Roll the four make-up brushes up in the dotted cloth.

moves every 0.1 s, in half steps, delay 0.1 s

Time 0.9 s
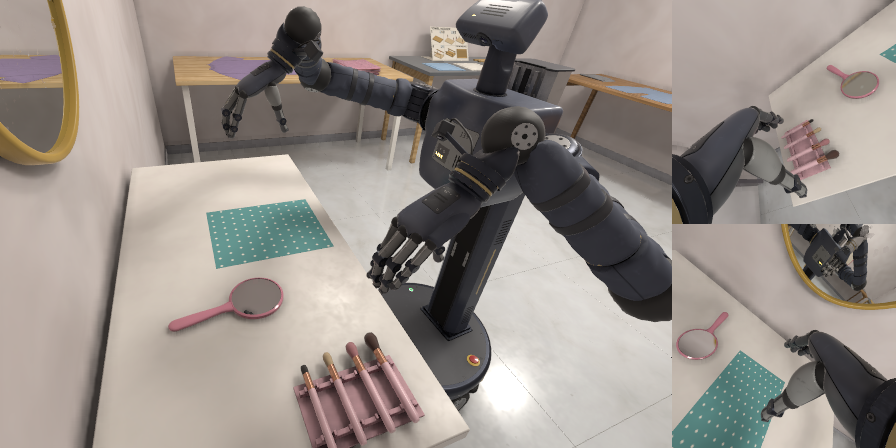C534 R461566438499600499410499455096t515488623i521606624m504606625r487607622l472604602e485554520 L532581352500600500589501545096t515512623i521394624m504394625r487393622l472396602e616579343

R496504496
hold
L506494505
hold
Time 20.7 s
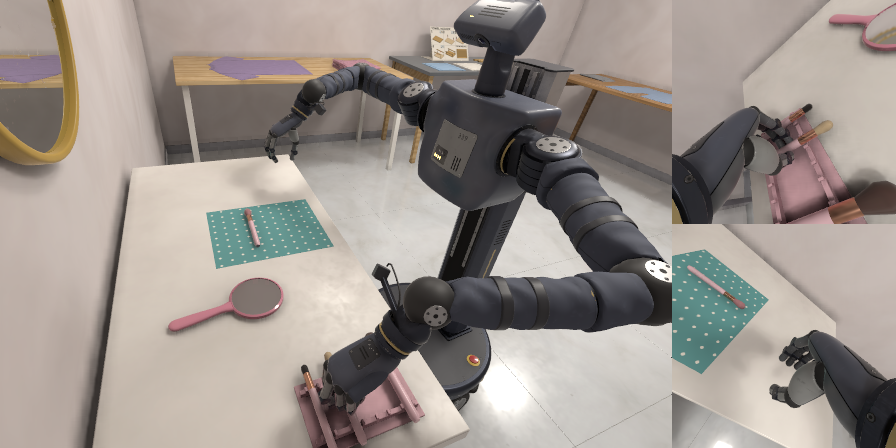C534 R464616515502600495409500459039t515520625i521574625m504574626r488575622l473577609e525568598 L512635332500600500592500539008t515465624i524442626m506441625r490460562l479461556e615579343

L497458505r500500497l500500498
L487448530
L476450557r500499497l500499498
L464470580
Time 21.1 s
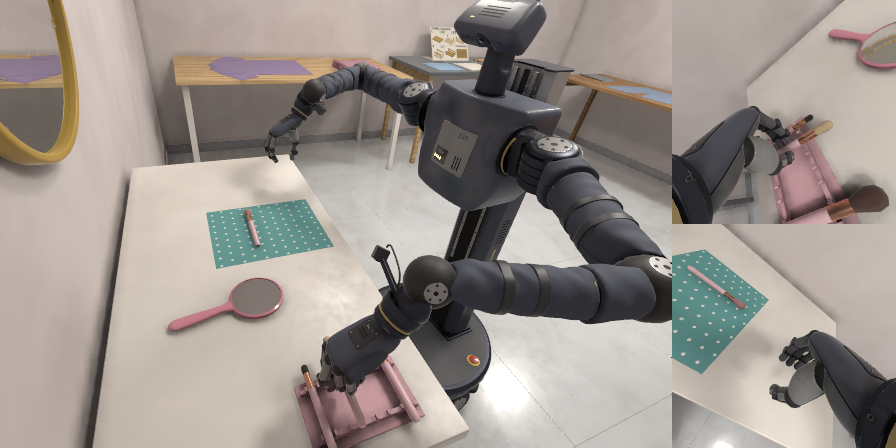C534 R464616515502600495409500459039t515520625i521574625m504574626r488575622l473577609e525568598 L509625339499600500592501539008t515465624i524442625m506441625r490460559l479460554e613577343

L461490592e451500504
L459500596r500499499l500499498e440500508
L460502594e436500511
L461502597e435506514
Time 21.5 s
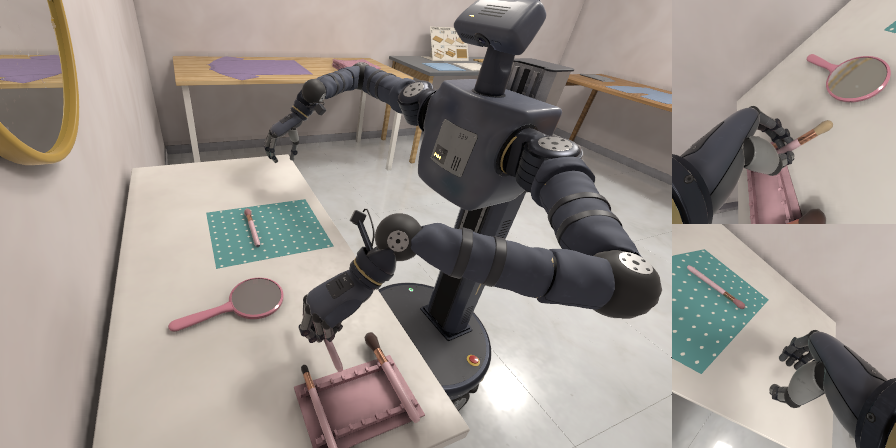C534 R464616515502600495409500459039t515520625i521574625m504574626r488575622l473577609e525568598 L501623357500600500592500539008t515465624i524442625m506441625r490459557l478459552e604577344

L461500597r499499499l500499499
L459500596
L460502594
L460502594
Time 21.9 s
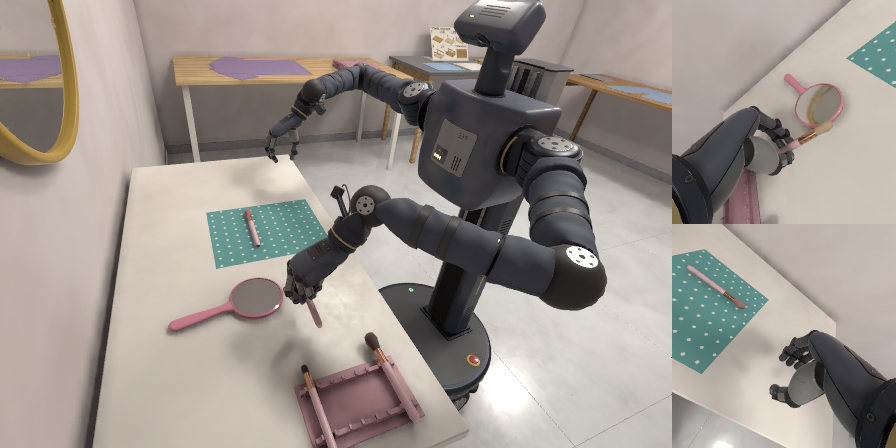C534 R464616515502600495409500459039t515520625i521574625m504574626r488575622l473577609e525568598 L491624381499600500592501539008t515465624i524442625m506441625r490458556l478458551e585579350

L459500596e422498539
L461500597500502500500
L459500596
L460502594
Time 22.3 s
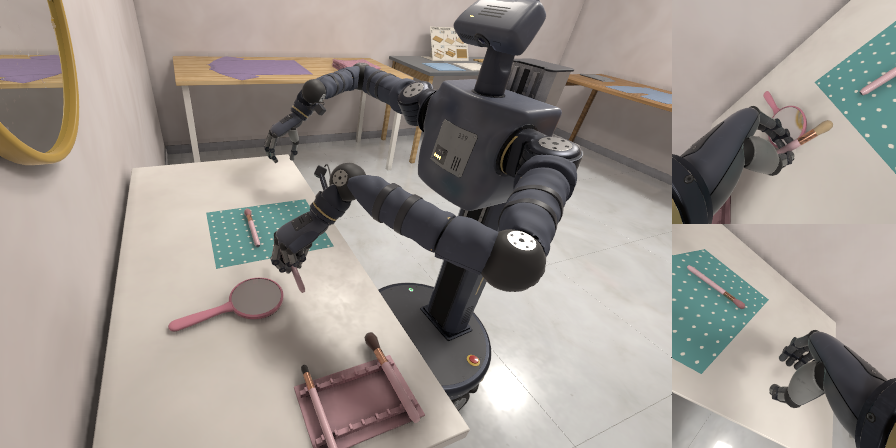C534 R464616515502600495409500459039t515520625i521574625m504574626r488575622l473577609e525568598 L483624399500600500592500538008t515465624i524442625m506441625r490458556l478458551e572579356

L461500595
L461500597e434496565
L459500596
L460500594
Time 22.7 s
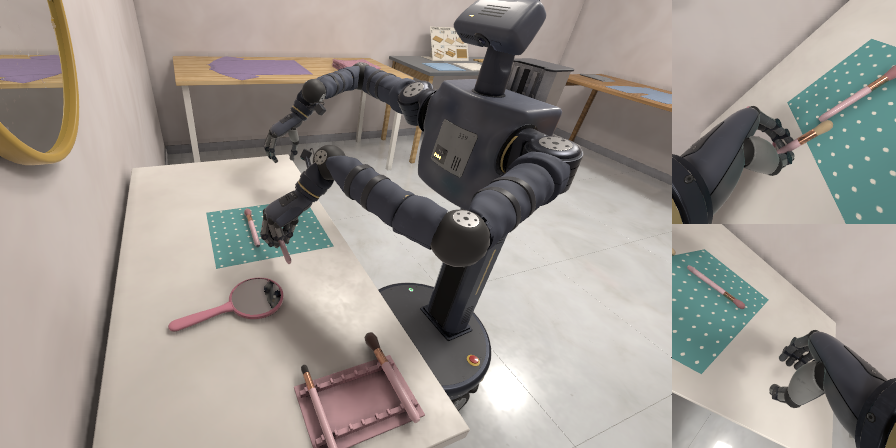C534 R464616515502600495409500459039t515520625i521574625m504574626r488575622l473577609e525568598 L473624421500600500592500538008t515465624i524442625m506441625r490458556l478458551e556580370

L461502595
L461506595e452498583
L463516587e459500582
L476538557
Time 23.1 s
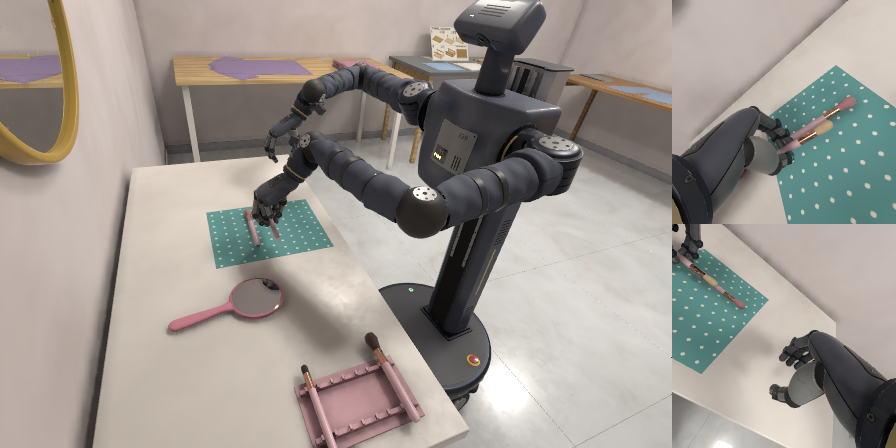C534 R464616515502600495409500459039t515520625i521574625m504574626r488575622l473577609e525568598 L463626444500600500592500538008t515465624i524442625m506441625r490458556l478458551e541580393

L489558526
L497552505
L501532498t501487496i499507498m500506498r500499500
L501514498t500496499i500502499m500502499
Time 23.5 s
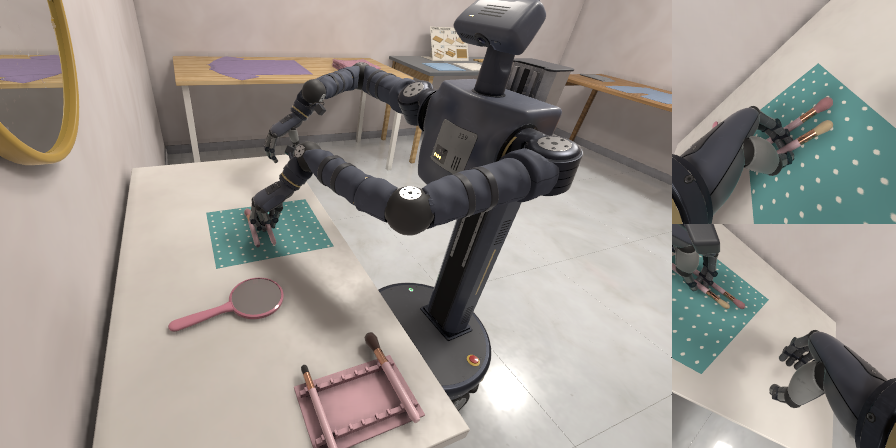C534 R464616515502600495409500459039t515520625i521574625m504574626r488575622l473577609e525568598 L462636447500600500593500538008t515465624i524442625m506441625r490458556l478458551e540585397

Lt500501500i500499500m500499500r500501500
Lt500502500i500498500m500498500r500501500
Lm500498500
Li500499500
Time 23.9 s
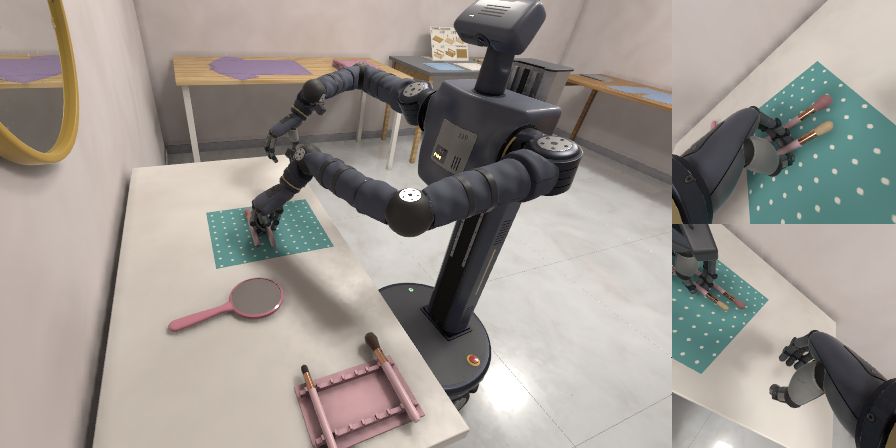C534 R464616515502600495409500459039t515520625i521574625m504574626r488575622l473577609e525568598 L462637447500600500592500538012t514467624i524440626m506439625r490458556l478458551e541586397

hold
Li500499500r500501502l500501502
Lr500501504l500501503
Lt501501500l501502506
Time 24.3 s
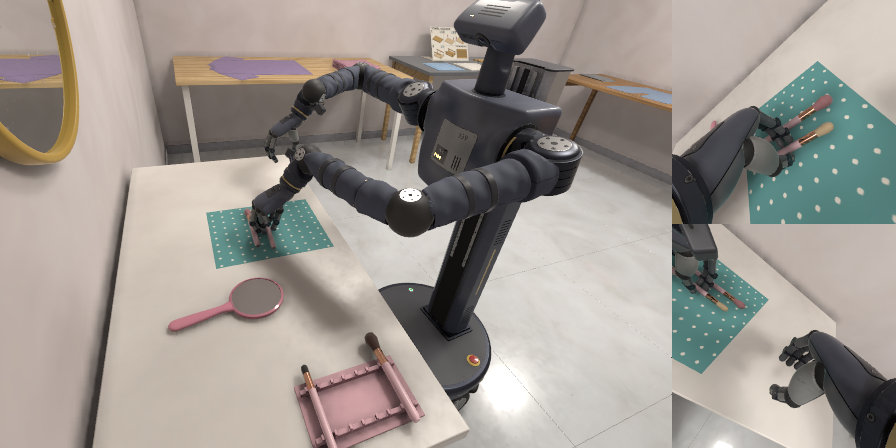C534 R464616515502600495409500459039t515520625i521574625m504574626r488575622l473577609e525568598 L462637447500600500592500538013t514467624i524439626m506439625r490459557l478459552e541586397

Lr500501506l501501503
hold
L500482500r500500504l500500502
L501462498t500502500i500498500m500498500r500500502
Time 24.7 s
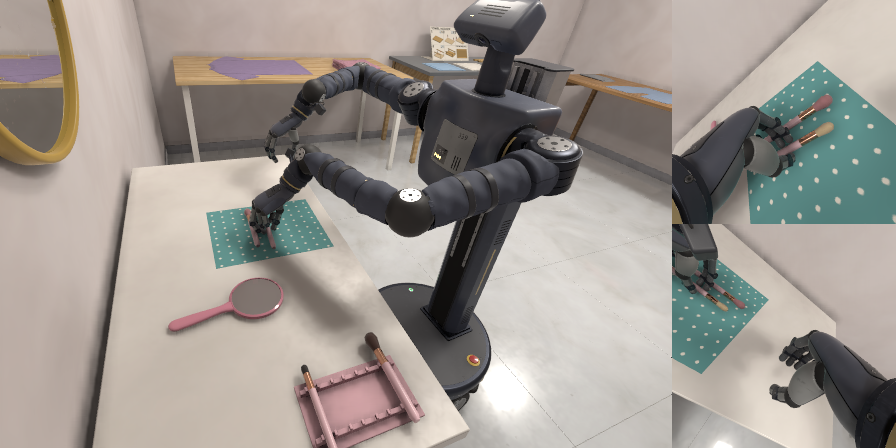C534 R464616515502600495409500459039t515520625i521574625m504574626r488575622l473577609e525568598 L462637447500600500592500538014t515468624i524439626m506439625r490460564l478460556e541586397

L515450479t500506500i500493500m500493500r500500502
L532448454t500506500l500500502e520472443
L546462431e530476426
L552482419l501500501e543490419
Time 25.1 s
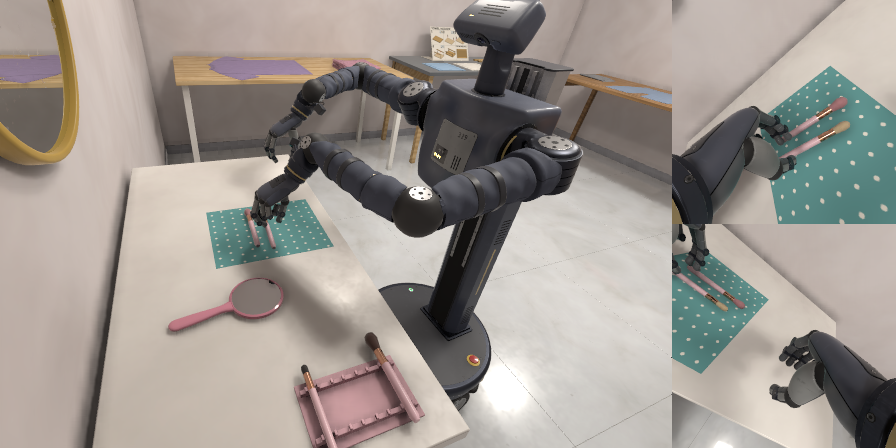C534 R464616515502600495409500459039t515520625i521574625m504574626r488575622l473577609e525568598 L467626440499600500592501538025t515473624i524433626m506432625r490460566l478460558e542582390

L556496414e556502414
L556498414l501501501e560500420
L556498414
L556496414
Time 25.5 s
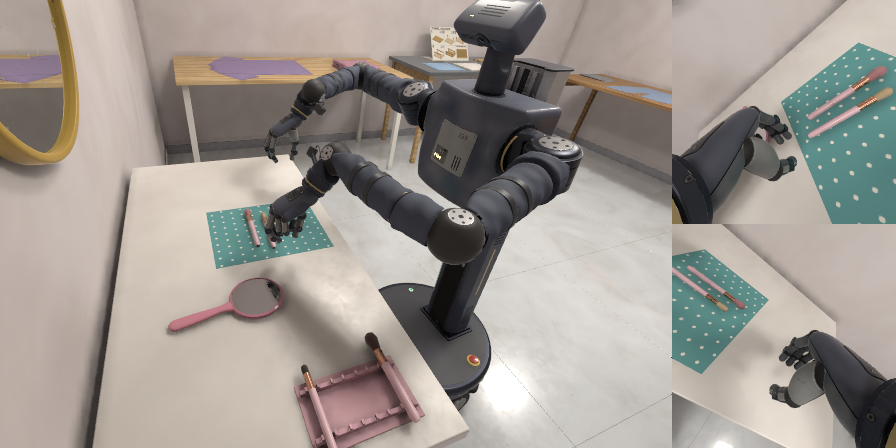C534 R464616515502600495409500459039t515520625i521574625m504574626r488575622l473577609e525568598 L479624422499600500592501538027t515474624i524432626m506432625r490460566l479461559e554580372

L556496414
L556496414e581492437
L556498414e581490446
L556496414e588492450
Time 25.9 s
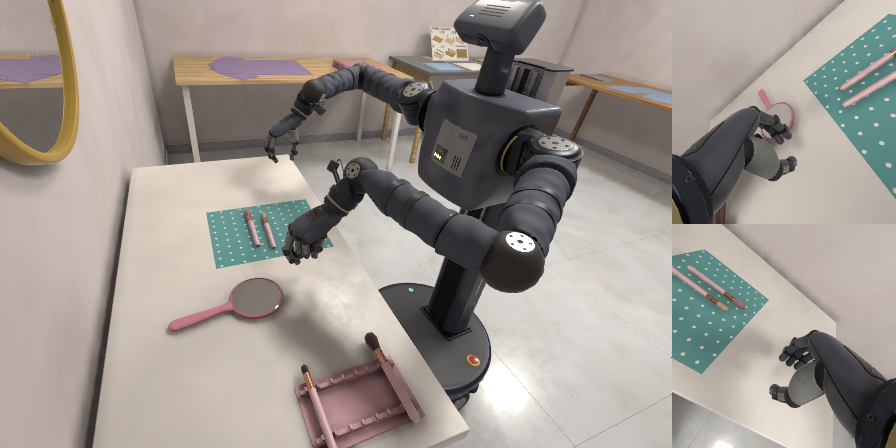C534 R464616515502600495409500459039t515520625i521574625m504574626r488575622l473577609e525568598 L494624400499600500592501538027t515474624i524432626m506432625r490460566l479461560e576580354

L556496416e589490457
L556496416
L556496414
L558496415501498498500
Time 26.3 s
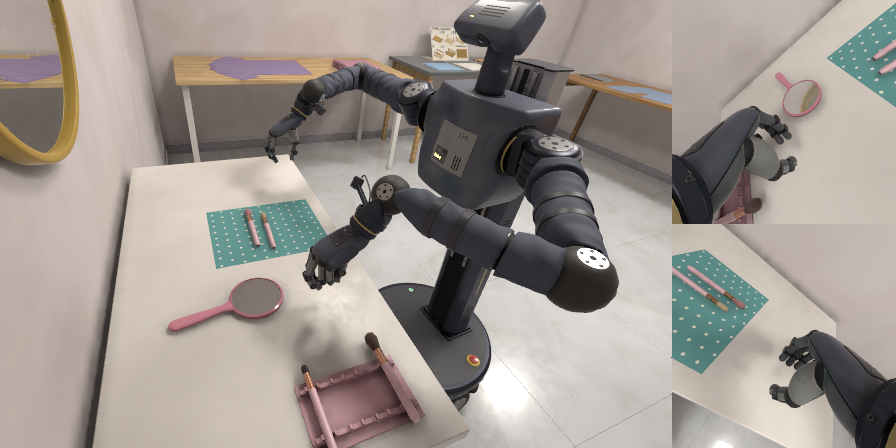C534 R464616515502600495409500459039t515520625i521574625m504574626r488575622l473577609e525568598 L505623383499600500593501538027t515474624i524432626m506432625r490460566l479461560e592578347

L556496414
L556496416
L556496414
L556498414
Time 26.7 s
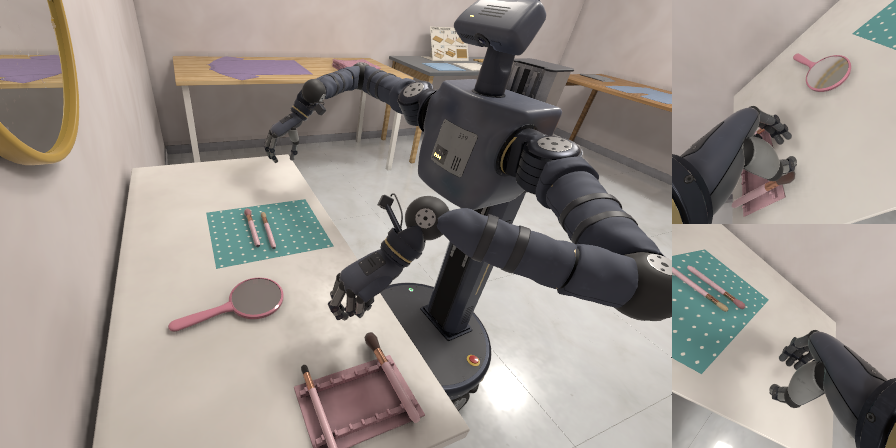C534 R464616515502600495409500459039t515520625i521574625m504574626r488575622l473577609e525568598 L517622364500600500592500539027t515474624i524432626m506432625r490460566l479461560e613576343

L556498416
L555496418
L542506434
L528518458
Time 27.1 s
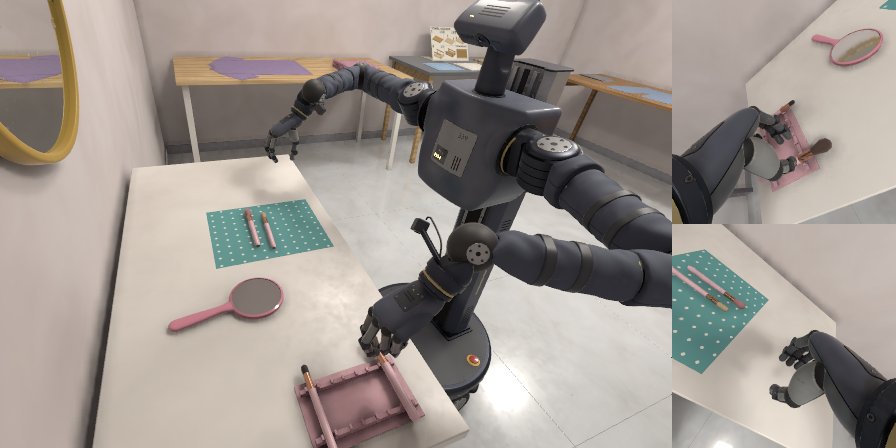C534 R464616515502600495409500459039t515520625i521574625m504574626r488575622l473577609e525568598 L530621346500600500592500539027t515474624i524432626m506432625r490460566l479461560e631574344

L513518479
L503508495
hold
hold
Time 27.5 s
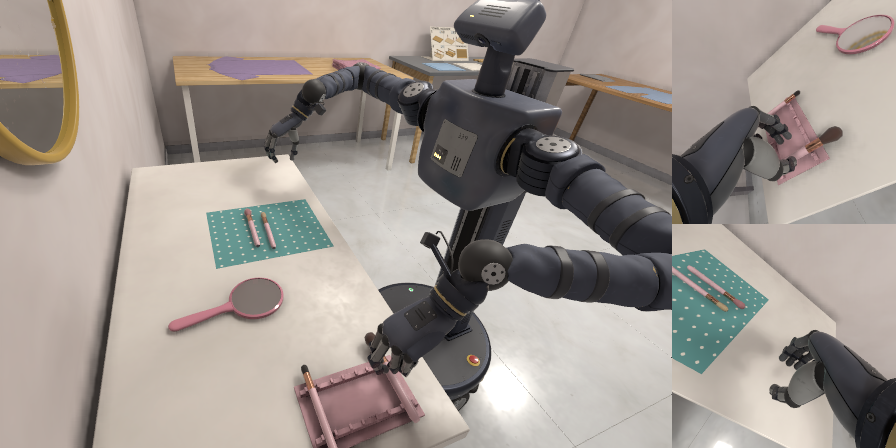C534 R464616515502600495409500459039t515520625i521574625m504574626r488575622l473577609e525568598 L532624342500600500592500539027t515474624i524432626m506432625r490460566l479461560e635573345

L502514501
L502528501
L502534501
L502532501t500496500i500505500m500504500
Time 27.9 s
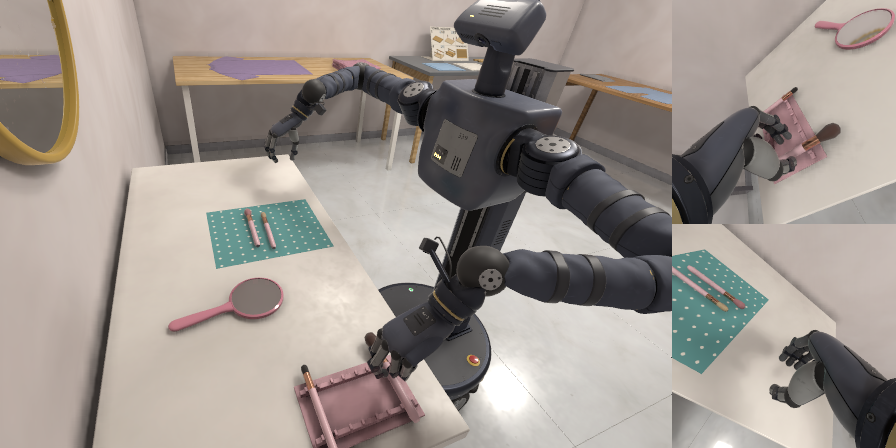C534 R464616515502600495409500459039t515520625i521574625m504574626r488575622l473577609e525568598 L533628342500600500592500539027t515474624i524432626m506432625r490460566l479461560e635574345

L502528501t500495500i500506500m500505500e498498499
L500524500i500506500m500505500
L500514500t500496500i500507500m500505500
Lt500496500i500506500m500505500
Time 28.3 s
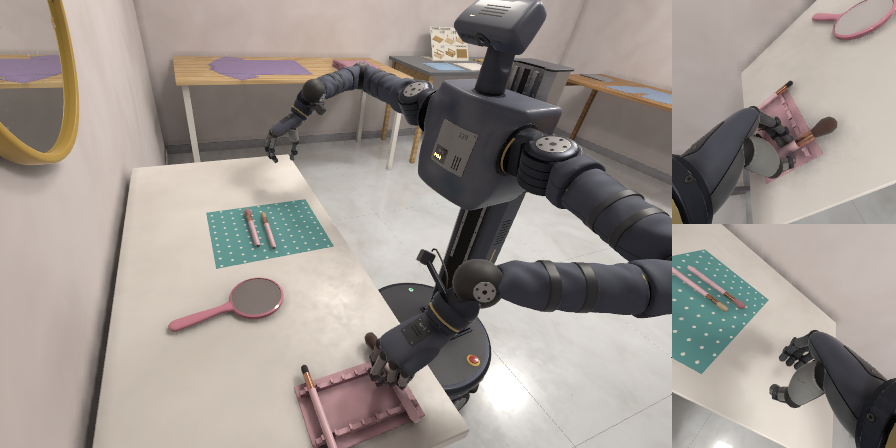C534 R464616515502600495409500459039t515520625i521574625m504574626r488575622l473577609e525568598 L533634342500600500592500539017t515469624i524438626m506437625r490460566l479461560e635574345

Lt500496500i500507499m500505500
Lt500501500i499502499m500505500
Lt500498499i499503499m500501499
L500500500t501491497i499506498m500503498r500499499l500500499
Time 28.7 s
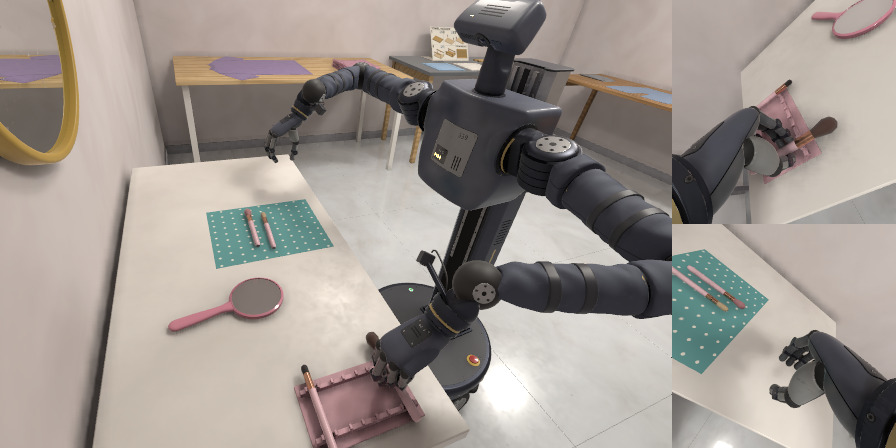C534 R464616515502600495409500459039t515520625i521574625m504574626r488575622l473577609e525568598 L533635342500600500592500539013t515469625i524442626m506441626r490460566l479461560e635574345

L500496500t501484495i499508497m500505497r500500497l500500497
L500476500t502481494i498510497m500507497l501500497
L497456505r500500497
L483450529r500500497l501499497
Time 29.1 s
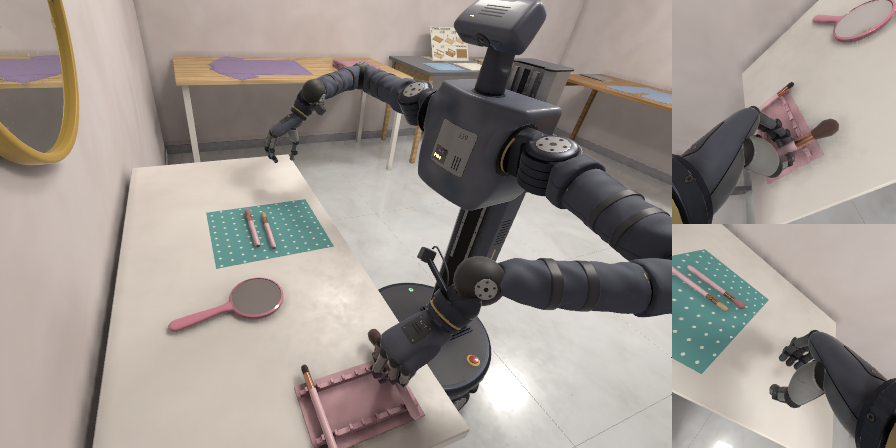C534 R464616515502600495409500459039t515520625i521574625m504574626r488575622l473577609e525568598 L533631342500600500592500539010t515467624i524443626m506441625r490460563l479461557e635574345

L466454559
L455472580r500500497
L449492589i498510496r500499497l500500498
L447500592e418512495
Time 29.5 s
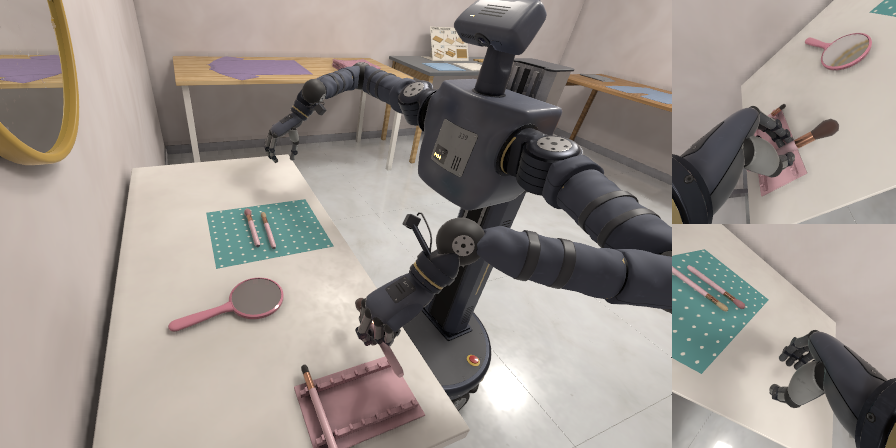C534 R464616515502600495409500459039t515520625i521574625m504574626r488575622l473577609e525568598 L523623359500600500592500539009t515466624i524443626m506441625r490460560l479460554e623575343

L449502593r500499497l500500498e411508500
L449500593e405510506
L449500593e402514513
L449500593r500499499l500499499e401512520
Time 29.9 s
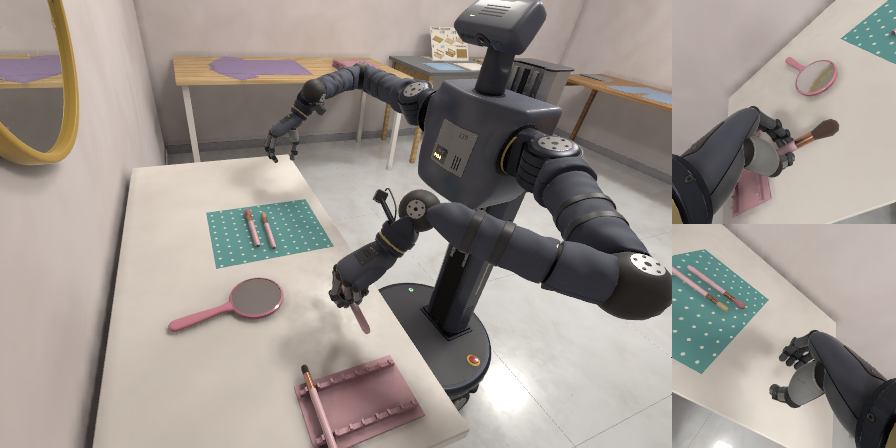C534 R464616515502600495409500459039t515520625i521574625m504574626r488575622l473577609e525568598 L513624377500600500592500539009t515467624i524443626m506441625r490459557l479460552e608577343

L447502592500502500500e399510528
L447502592e400510535
L449500593r499499499l500499499e402510543
L449500593e406508549
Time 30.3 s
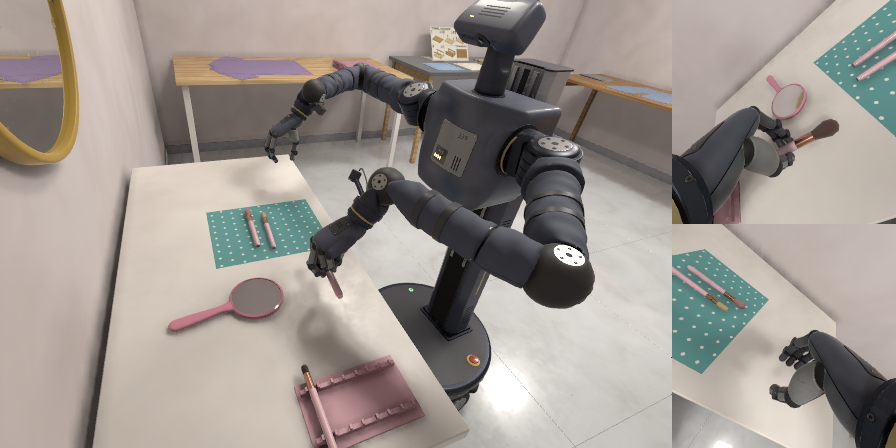C534 R464616515502600495409500459039t515520625i521574625m504574626r488575622l473577609e525568598 L500624400500600500592500538009t515467624i524443626m506441625r490458556l478459551e580580352

L449502593e410506555
L449500593e412504563
L449498593e419504569
L449500593e426504572
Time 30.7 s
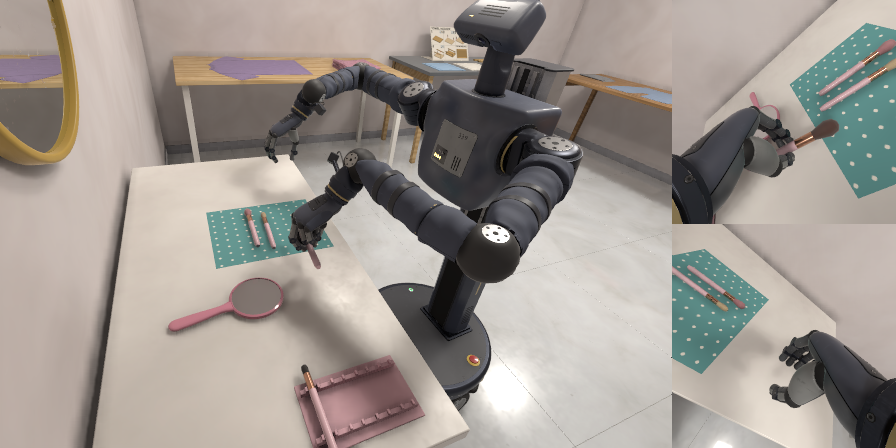C534 R464616515502600495409500459039t515520625i521574625m504574626r488575622l473577609e525568598 L489624418500600500592500538009t515467624i524443626m506441625r490458556l478458551e565581362

L449502593e428498580
L449500593
L450500591
L450506591
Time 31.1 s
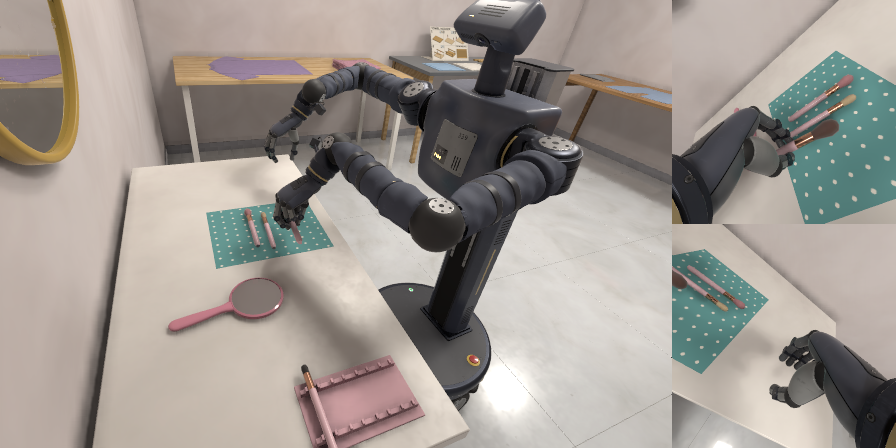C534 R464616515502600495409500459039t515520625i521574625m504574626r488575622l473577609e525568598 L478624439501600500592499538009t515467624i524443626m506441625r490458556l478458551e548581379

L453514586
L469538558e476512562
L485558526
L496552504
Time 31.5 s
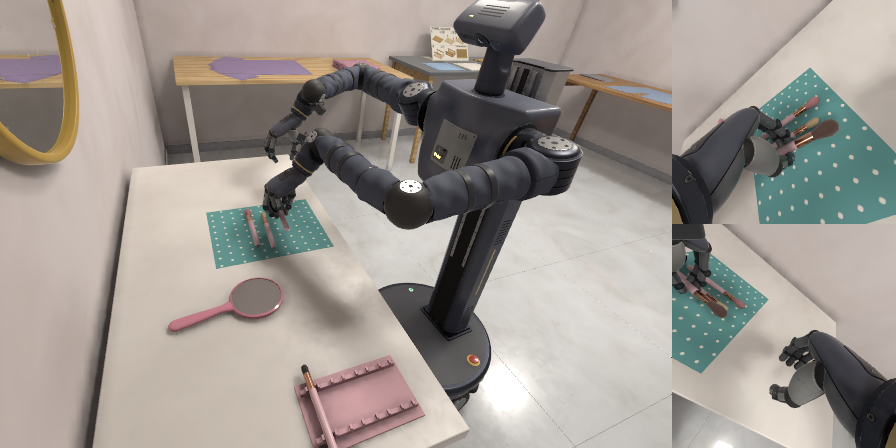C534 R464616515502600495409500459039t515520625i521574625m504574626r488575622l473577609e525568598 L469630455501600500592499538009t515467624i524443626m506441625r490458556l478458551e540582397

L500534500t503487496i499507497m499506497r500499500
L501516498t501496499i500502499m500502499
L502506501t500501500i500499500m500499500r500501500
Lt499502500i499498500m500498500r500501500
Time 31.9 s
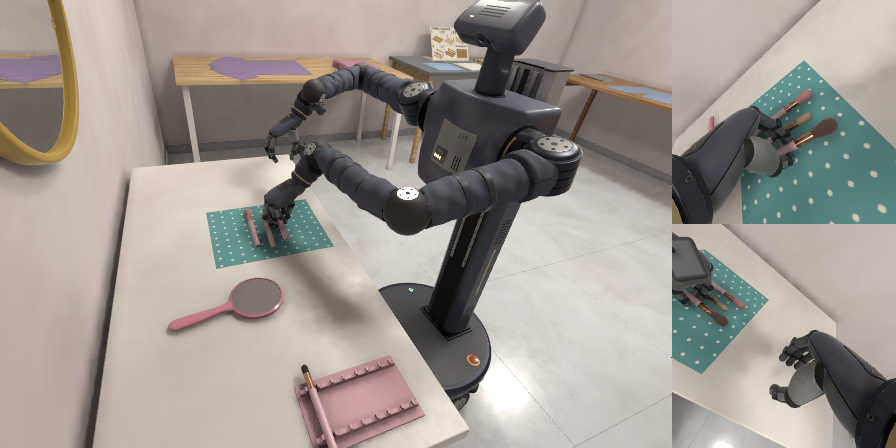C534 R464616515502600495409500459039t515520625i521574625m504574626r488575622l473577609e525568598 L469637455500600500592500538011t515467624i525442626m506441625r490457556l478458551e540587399

Lm500498500
hold
hold
hold
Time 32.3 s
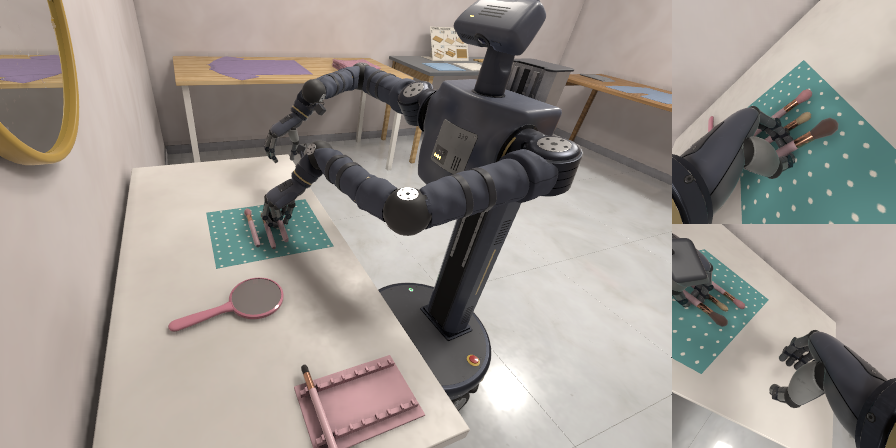C534 R464616515502600495409500459039t515520625i521574625m504574626r488575622l473577609e525568598 L469637455500600500592500538015t514469624i524440626m506439625r490458556l478458551e540587399

L501476498
L502454492t500504500i500495500m500496500l500500501
L508446466t500506500i500491500m500494500r500501504l500501501
L517452435t501505500i500492500r500501503l501502505e519470440
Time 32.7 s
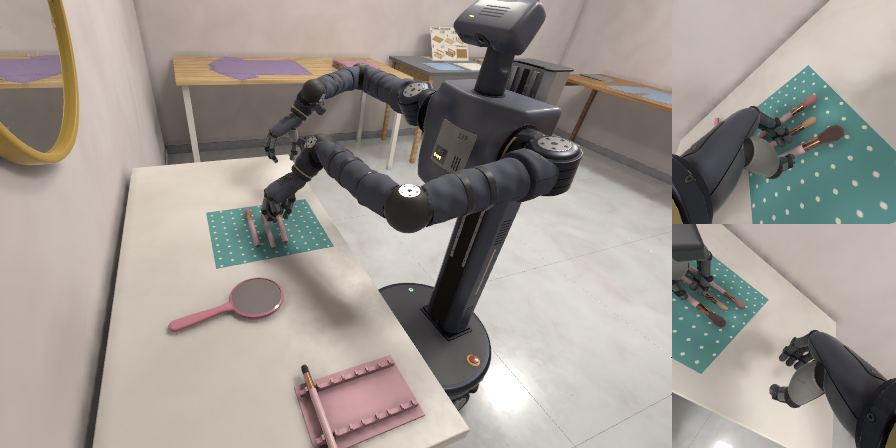C534 R464616515502600495409500459039t515520625i521574625m504574626r488575622l473577609e525568598 L469631454500600500593500538018t514471624i524438626m506437625r490458556l478458551e540585398

L522470411i500496500r500501507l501503505
L524488398l501501506
L525496396m500499500r500500503
L525498396r500500502l500500503e554494424
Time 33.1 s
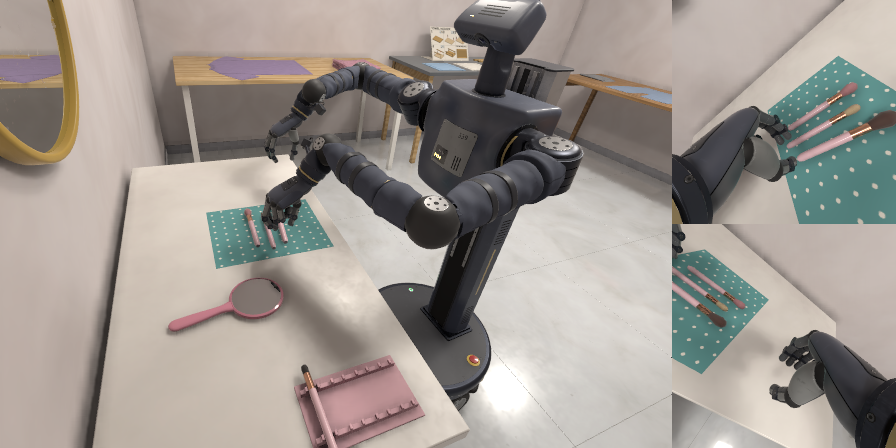C534 R464616515502600495409500459039t515520625i521574625m504574626r488575622l473577609e525568598 L474625433500600500592500538027t515474624i524432626m506433625r490460563l479461557e547581382

L527498397r500500502
L527496397
L525496396r500500502
L526496394
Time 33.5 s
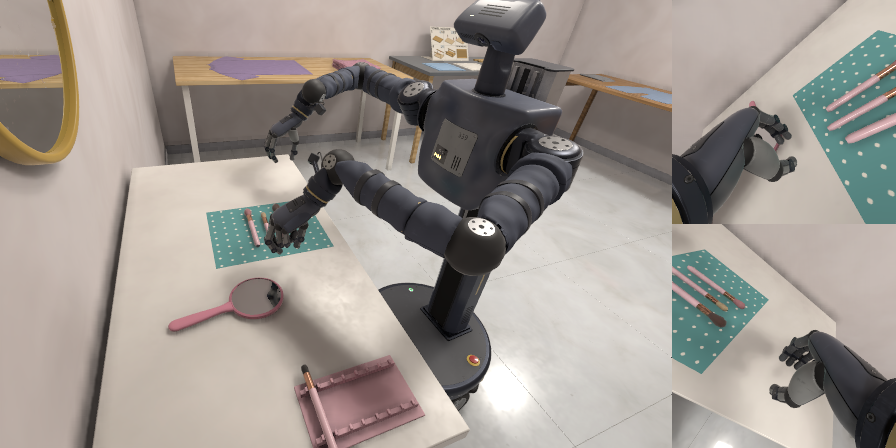C534 R464616515502600495409500459039t515520625i521574625m504574626r488575622l473577609e525568598 L480624410500600500592500538028t515474624i524432626m506432625r490460565l478461559e560581365

L525496396e569488447
L525496396
L525496396
L525498396
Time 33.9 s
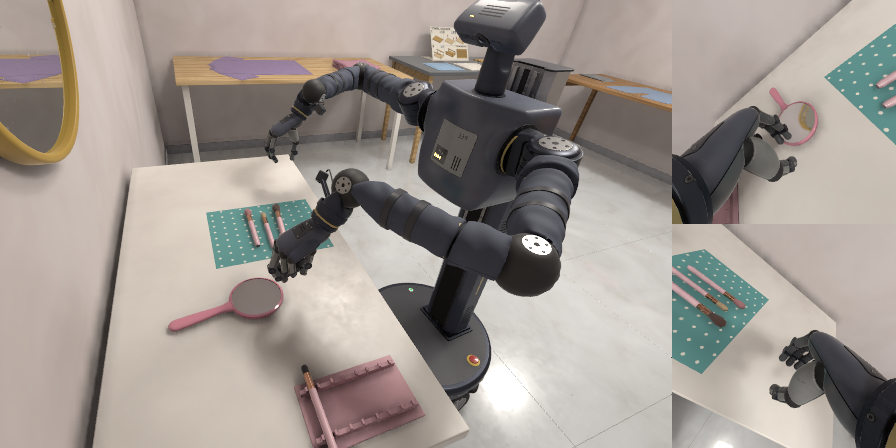C534 R464616515502600495409500459039t515520625i521574625m504574626r488575622l473577609e525568598 L486623387500600500593500538028t515474624i524432626m506432625r490460566l478461559e576579354

L525496396
L525496396e559490476
L525496396500498500500e555490480
L525496396e548490484
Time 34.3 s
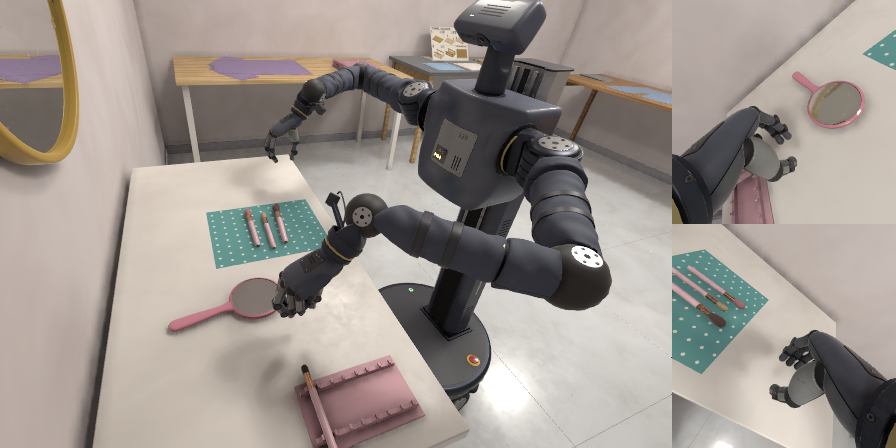C534 R464616515502600495409500459039t515520625i521574625m504574626r488575622l473577609e525568598 L492622361500600500592500539028t515474624i524432626m506432625r490460566l478461559e593578347

L527498397
L525496396
L524496398
L524498403
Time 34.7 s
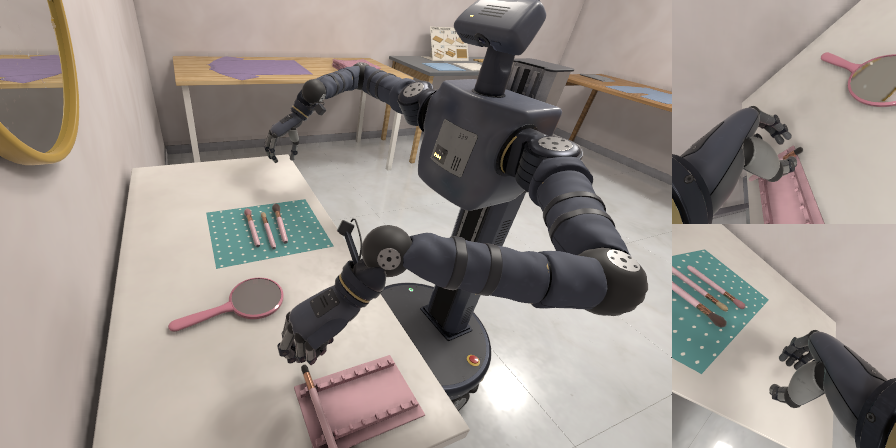C534 R464616515502600495409500459039t515520625i521574625m504574626r488575622l473577609e525568598 L498622338500600500592500539028t515474624i524432626m506432625r490460566l478461559e601577344

L520508425
L512520454
L506516479
L501506494
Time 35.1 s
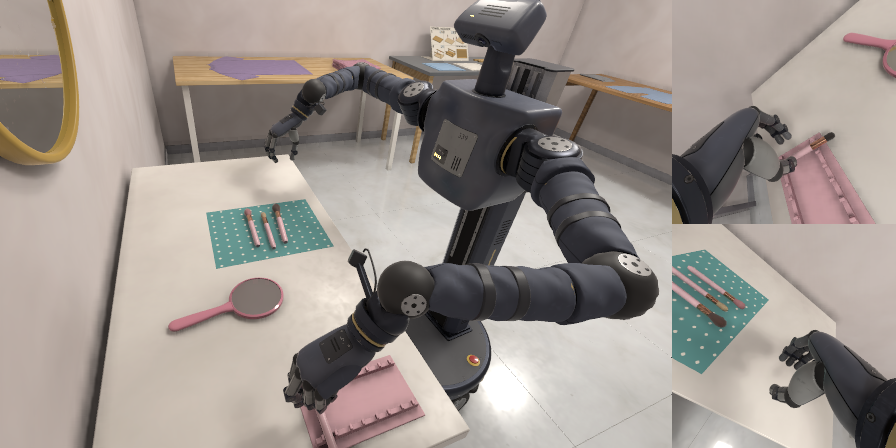C534 R464616515502600495409500459039t515520625i521574625m504574626r488575622l473577609e525568598 L501624326500600501592500539028t515474624i524432626m506432625r490460566l478461559e603578344

hold
hold
hold
L501514503
L504528502
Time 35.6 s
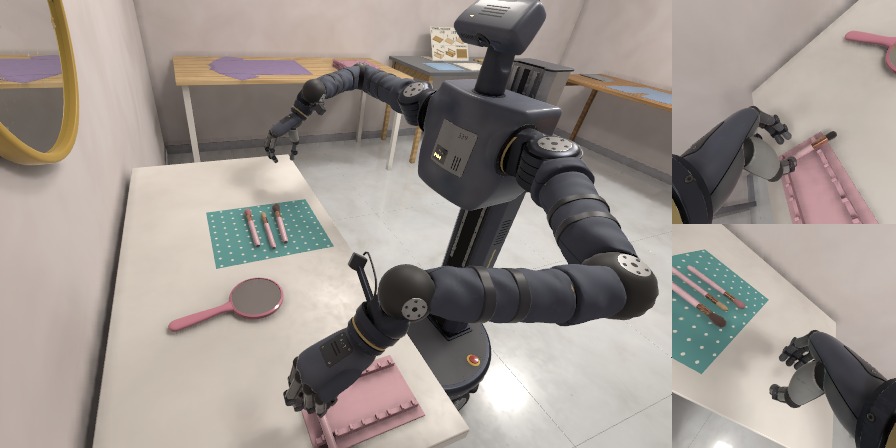C534 R464616515502600495409500459039t515520625i521574625m504574626r488575622l473577609e525568598 L501625326500600500592500539028t515474624i524432626m506432625r490460566l478461559e604578344

L504534502
L502532501t500497500i500505500m500504500e500502500
L500530500t500496500i500506500m500505500
L500522500t500496500i500506500m500505500
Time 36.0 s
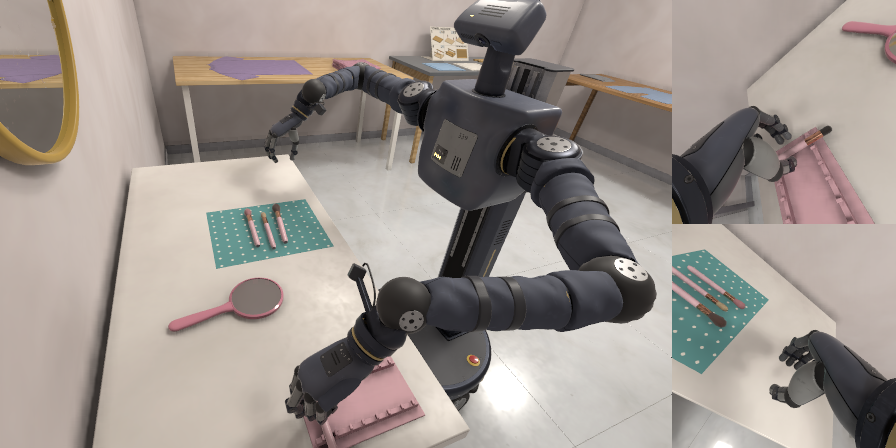C534 R464616515502600495409500459039t515520625i521574625m504574626r488575622l473577609e525568598 L502632327500600500592500539026t515474624i524433626m506433625r490460566l478461559e604579344

L500514500t500496500i500506500m500505500
L500504500t500497500i500506500m500505500
Lt500497500i500506500m500505500
Lt500497500i500506499m500505500
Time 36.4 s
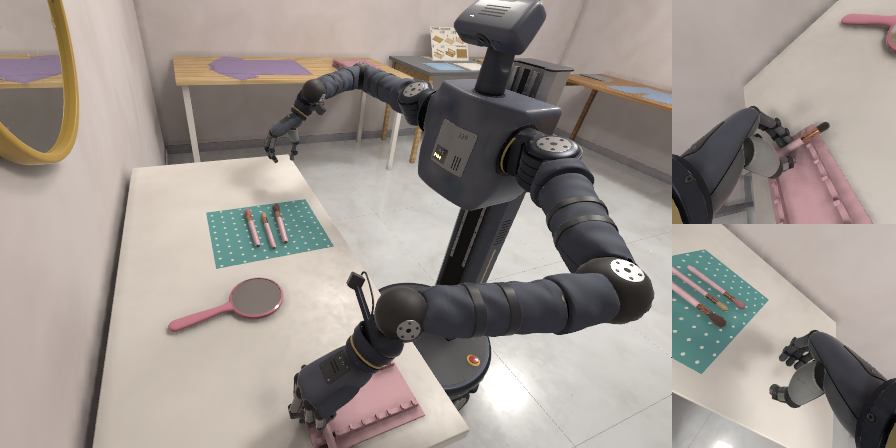C534 R464616515502600495409500459039t515520625i521574625m504574626r488575622l473577609e525568598 L502635326500600500592500539014t515469624i524441626m506439625r490460566l478461559e604580344

Lt500496500i500507499m500505500
Lt500501500i500501500m500505500
Lt500496499i499502499m500501499
Lt501489497i498505498m499503498r500500498l501500498
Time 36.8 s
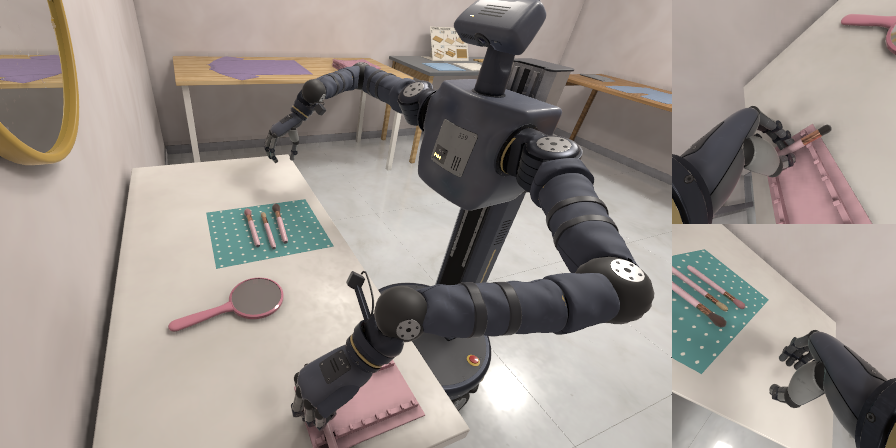C534 R464616515502600495409500459039t515520625i521574625m504574626r488575622l473577609e525568598 L502635326500600500592500539009t515469625i525445626m507444626r490460566l478461559e604580344

L500496500t501482494i498508497m499505496r500500497
L500478500t502482494m499507496l501499497
L499456506t502483494i498510496m500508496r500500497
L495448533r500500497l501500498
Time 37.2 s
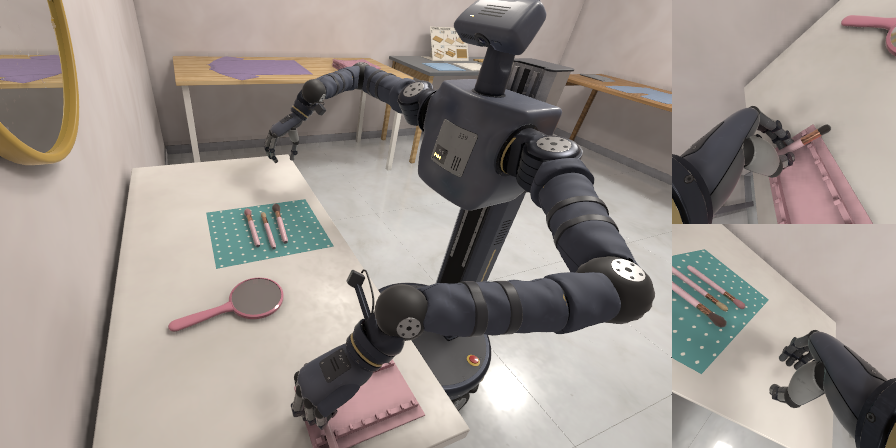C534 R464616515502600495409500459039t515520625i521574625m504574626r488575622l473577609e525568598 L502633326500600500592500539007t515466624i524445626m506444625r490460564l479461557e604580344

L490452564l500500498
L485470589r500500497l500500498
L481490600
L481500605r500499497l500499498
